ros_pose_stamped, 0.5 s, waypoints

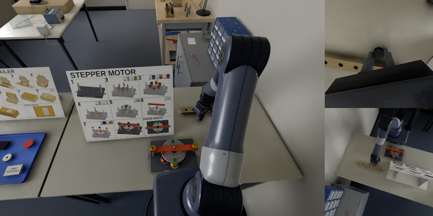R 482 -107 28, -1 0 -100, -51 86 0, 29. Base. Head -3 53. Camera 16 148 758, 60 -4 -80, -6 -100 0
pose: {position: {x: 0.4820, y: -0.1068, z: 0.0282}, orientation: {x: 0.263, y: -0.965, z: -0.001, w: 0.003}}
gripper: {position: 0.0290}
base: {forward: 0.0000, left: 0.0000, turn_left: 0.000}
head: {pan: -0.061, tilt: 0.924}

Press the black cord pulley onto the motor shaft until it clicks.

pose: {position: {x: 0.4161, y: -0.0480, z: 0.0912}, orientation: {x: 0.304, y: -0.953, z: 0.000, w: 0.006}}
gripper: {position: 0.0191}
head: {pan: -0.059, tilt: 0.924}
